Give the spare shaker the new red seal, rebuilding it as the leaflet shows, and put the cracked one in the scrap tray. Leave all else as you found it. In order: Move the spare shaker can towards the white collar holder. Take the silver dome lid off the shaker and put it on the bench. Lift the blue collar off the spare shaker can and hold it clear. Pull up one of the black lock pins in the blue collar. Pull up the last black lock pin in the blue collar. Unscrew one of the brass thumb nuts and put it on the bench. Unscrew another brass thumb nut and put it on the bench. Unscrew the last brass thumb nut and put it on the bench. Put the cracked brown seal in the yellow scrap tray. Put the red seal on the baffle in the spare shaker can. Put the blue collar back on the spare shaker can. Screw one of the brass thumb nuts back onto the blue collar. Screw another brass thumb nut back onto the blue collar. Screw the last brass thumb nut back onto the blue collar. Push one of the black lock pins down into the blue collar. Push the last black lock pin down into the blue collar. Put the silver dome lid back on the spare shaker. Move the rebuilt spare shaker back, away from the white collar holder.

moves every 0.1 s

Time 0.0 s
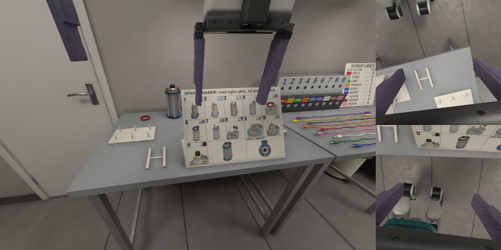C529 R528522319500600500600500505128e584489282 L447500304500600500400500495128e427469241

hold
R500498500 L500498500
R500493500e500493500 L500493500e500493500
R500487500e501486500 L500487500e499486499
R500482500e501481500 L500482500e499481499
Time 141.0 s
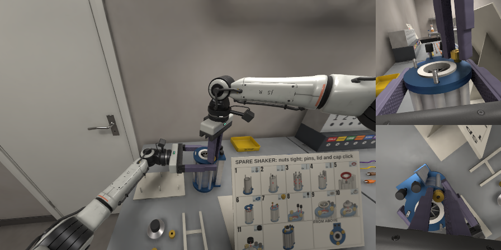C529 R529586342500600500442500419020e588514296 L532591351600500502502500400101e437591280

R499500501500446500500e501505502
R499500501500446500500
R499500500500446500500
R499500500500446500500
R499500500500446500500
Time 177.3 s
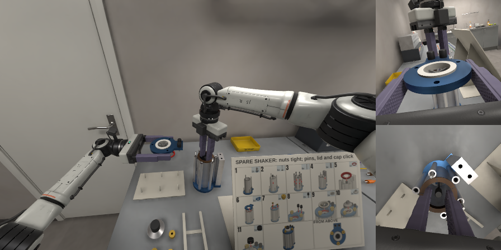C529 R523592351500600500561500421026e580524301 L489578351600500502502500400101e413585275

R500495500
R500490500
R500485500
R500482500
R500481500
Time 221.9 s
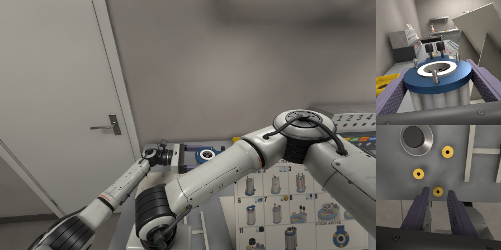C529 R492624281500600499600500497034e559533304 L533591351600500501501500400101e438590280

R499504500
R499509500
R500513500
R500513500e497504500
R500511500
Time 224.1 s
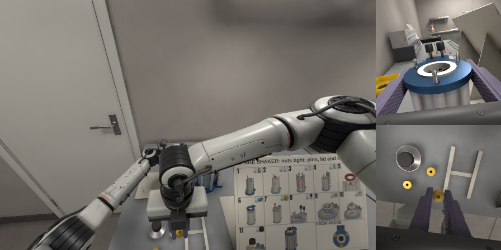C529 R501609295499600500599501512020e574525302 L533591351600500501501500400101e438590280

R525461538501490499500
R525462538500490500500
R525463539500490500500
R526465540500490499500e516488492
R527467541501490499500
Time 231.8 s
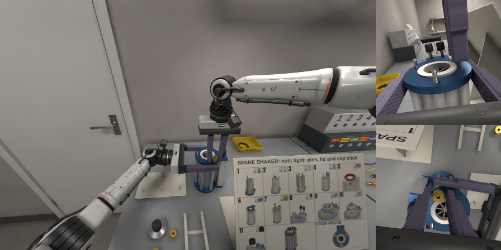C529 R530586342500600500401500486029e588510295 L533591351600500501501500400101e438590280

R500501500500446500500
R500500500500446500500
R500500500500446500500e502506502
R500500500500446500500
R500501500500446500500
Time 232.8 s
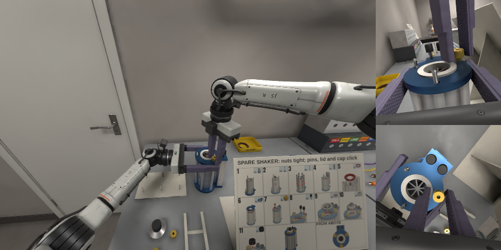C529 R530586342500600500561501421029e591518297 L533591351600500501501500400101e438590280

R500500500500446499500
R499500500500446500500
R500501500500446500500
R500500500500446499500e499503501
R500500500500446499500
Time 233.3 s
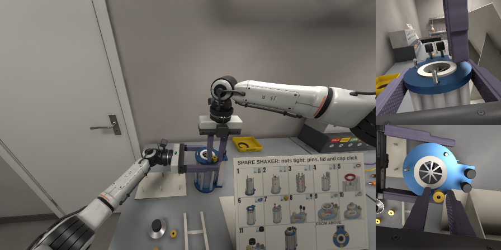C529 R530586342500600501599500513029e592522298 L533591351600500501501500400101e438590280

R500500500500450500500
R500501500500469500500
R500500501500489500500
hold
hold
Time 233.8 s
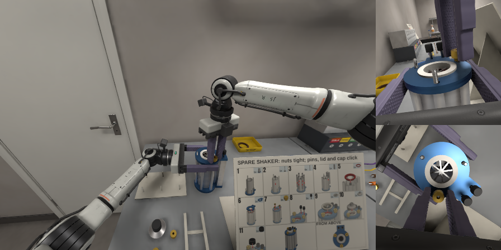C529 R530586342500600500587500550029e592523298 L533591351600500501501500400101e438590280

R500500500500501500484
hold
hold
R500500500500504500500
R500500500500523500500
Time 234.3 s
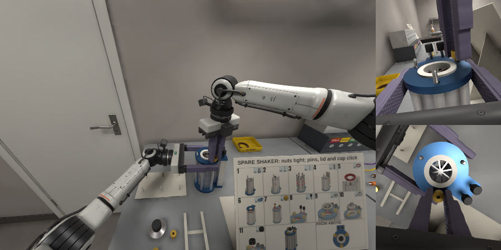C529 R530586342500600500591500543020e592523298 L533591351600500501501500400101e438590280

R500500500500543500500e499493499
R500500500500552500500
R500500500500554500500
R500500500499554500490
R500500500500554500500e498493498
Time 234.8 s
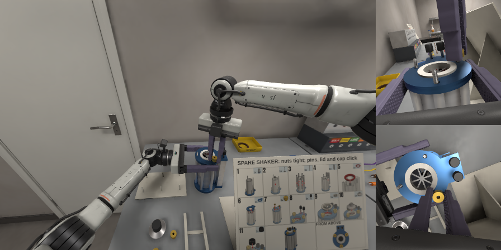C529 R530586342500600500585500447020e591521298 L533591351600500501501500400101e438590280

R499500500500554500500
R499500500500555501500
R499500500500554501500
R499500500500554501500e499491498
R499500500500554501500
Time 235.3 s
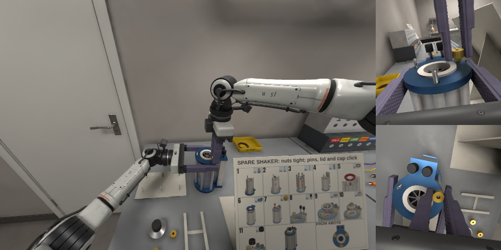C529 R530586342500600500496500400020e590517297 L533591351600500501501500400101e438590280

R499500500500554500500
R499500500500554500500
R499500500500554501500
R499500501501554501500e498490497
R499500501500554500500
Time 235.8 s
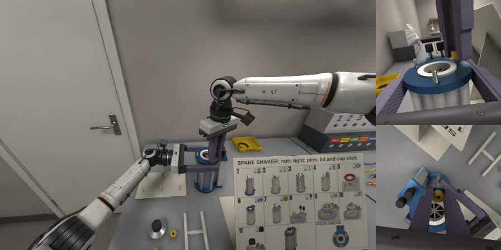C529 R530586342500600500412500453020e589513296 L533591351600500501501500400101e438590280

R499500501500554500500
R500500501501554500500
R500500501501554500500
R500500501500555500500e495489496
R500500501500555500500
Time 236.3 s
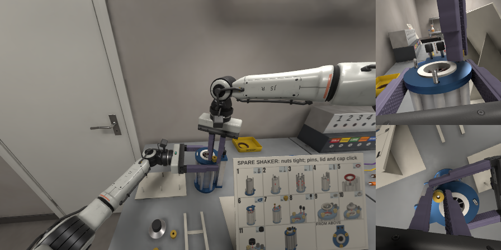C529 R530586342500600500415500553020e587508294 L533591351600500501501500400101e438590280

R500500501501554500500
R500500501500554500500
R500500501500554500500
R500500500500554500500e492487495
R500500500500554500500
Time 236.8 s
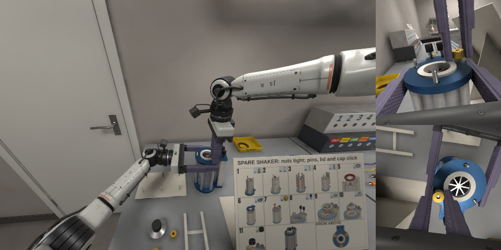C529 R530586342500600500503500600020e584502292 L533591351600500501501500400101e438590280

R500500500500554500500
R500500500500550500514
R500500500500531500509
hold
R500500500500501500500
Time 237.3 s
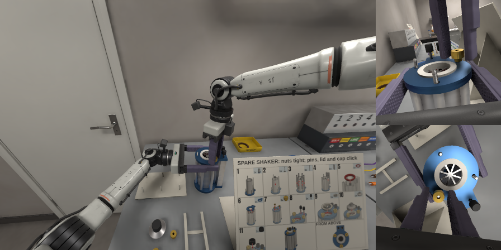C529 R530586342500600500558500581034e581498290 L533591351600500501501500400101e438590280

R500500500500496500500
R500500500500477500500
R501501500500456500500
R500501501500447500500e507510504
R500500501500446500500
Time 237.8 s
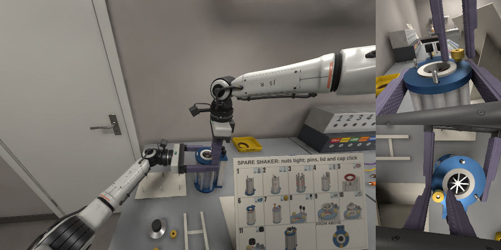C529 R530586342500600500496500600029e583501291 L533591351600500501501500400101e438590280

R500500500500446500500
R501500500501446500500
R500500500501446500500
R500500500500446499500
R500501501500446499500e502508503
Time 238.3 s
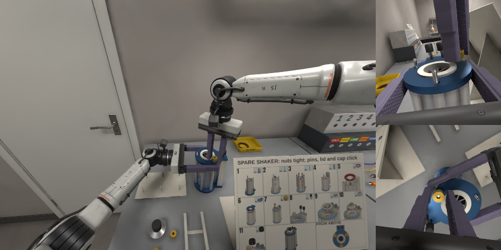C529 R530586342500600500411500546029e587507294 L533591351600500501501500400101e438590280

R500501501500446500500
R500500500500446500500
R500500500500446500500
R499500500500446500500
R500500500500446500500e502505502
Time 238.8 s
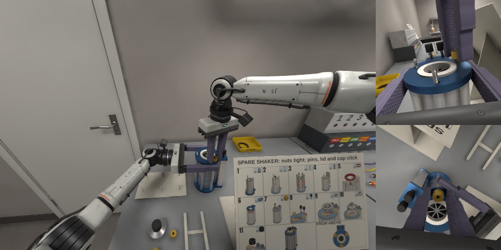C529 R530586342500600500415500447029e589512295 L533591351600500501501500400101e438590280

R500500500500446500500
R500501500500446500500
R500501500500446500500
R500500500500446500500
R500500500500446499500
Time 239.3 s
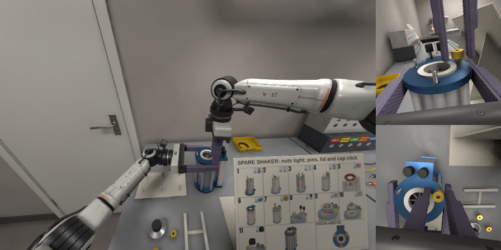C529 R530586341500600500504500400029e591517296 L533591351600500501501500400101e438590280

R500500501500446499500e500504501
R500500501500446500500
R500500500500446500500
R500501500500446500500
R500501500500446499500
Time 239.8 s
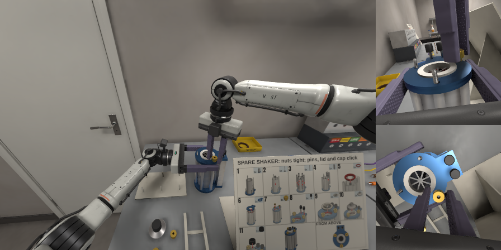C529 R530586342499600500588501453029e592520297 L533591351600500501501500400101e438590280

R500500500500446499500e499503501
R500500500500450500500
R500500500500469500500
hold
hold
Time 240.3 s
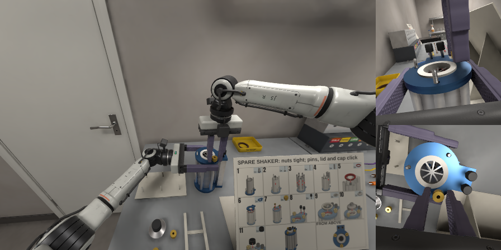C529 R530586342500600500600500510029e592522298 L533591351600500501501500400101e438590280

hold
R500500501500500500484
R500499501
hold
R500500500500504500500
R500500500500522500500
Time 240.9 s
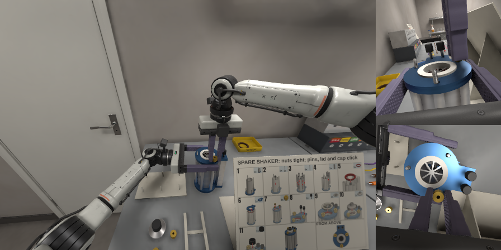C529 R530585342500600501600500507020e592522298 L533591351600500501501500400101e438590280

R500500500500542500500
R500500500500550500500
R500500500500551500490e498492499
R500500500500551500500
R500501500500552501500
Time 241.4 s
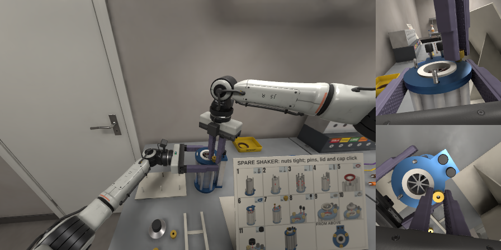C529 R530586342500600500567500426020e591519297 L533591351600500501501500400101e438590280

R499501501500552501500
R499501501500551501500e498492498
R499501501500552501500
R499501501500552501500
R499501501500551501500
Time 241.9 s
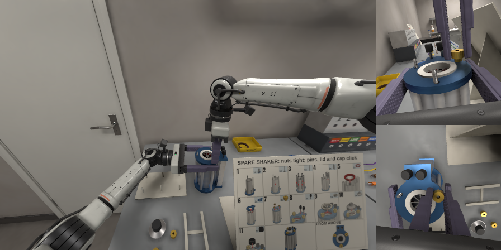C529 R530586342500600500474500403020e590515296 L533591351600500501501500400101e438590280

R499501501500551501500
R499501501500552501500e498492497
R499501501500552500500
R499501502500552500500
R500501502501552500500
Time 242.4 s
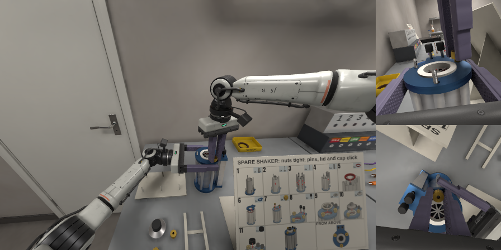C529 R530586342500600500405500469020e589511295 L533591351600500501501500400101e438590280

R500501502501551500500
R500501502500551500500e497491497
R500501502501552500500
R500501502501552500500
R500501502500552500500
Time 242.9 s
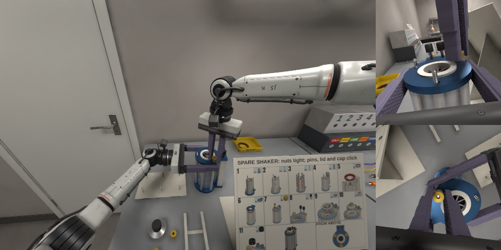C529 R530586342500600500422500563020e587507294 L533591351600500501501500400101e438590280

R500501501500552500500e494489496
R500501501500551500500
R500501501500551500500
R501501501500552500500
R501501501500550500500
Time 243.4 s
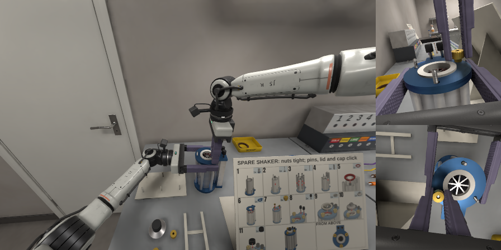C529 R530586342500600500511500599020e584501292 L533591351600500501501500400101e438590280

R501501501500541500500
R500501501500531500500e491490495
R500502500500526500500e478479489
R500501500500523500515e466471484
R500501500500514499509
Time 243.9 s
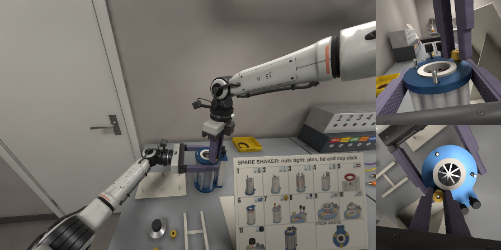C529 R530586342499600500567500575020e574492287 L533591351600500501501500400101e438590280

R500501500500505499500e490494496
hold
R500500501
hold
R500500500500494500500
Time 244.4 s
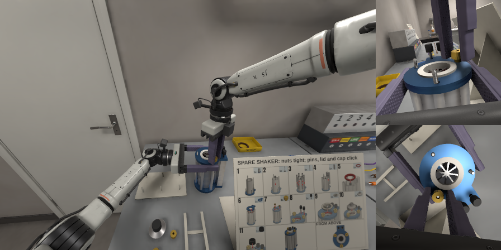C529 R530586342500600500570500571029e571490286 L533591351600500501501500400101e438590280

R500500499500474500500e513507505
R500500499500455500500e526519511
R500501501500447500500e530527514
R501501501500446500500
R500500501500446500500
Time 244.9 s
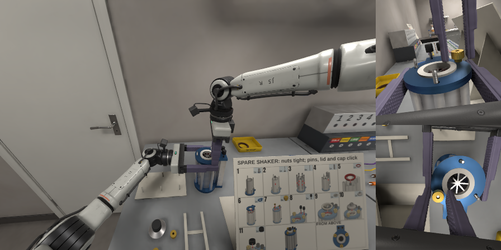C529 R530586342500600500498500600029e582500291 L533591351600500501501500400101e438590280

R499500500500446500500
R500500501500447500500
R501500500500446500500
R500500500500446500500
R500500500500446500500
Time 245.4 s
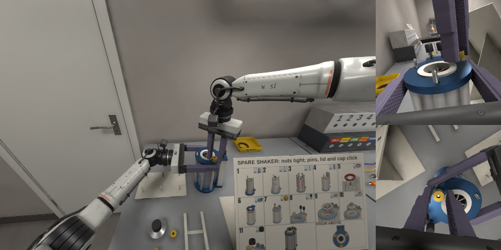C529 R530586342500600500413500548029e586506293 L533591351600500501501500400101e438590280

R500501501500446500500
R500501501500446500500
R500500500500446500500
R500500500500446500500e504506501
R500500500500446500500
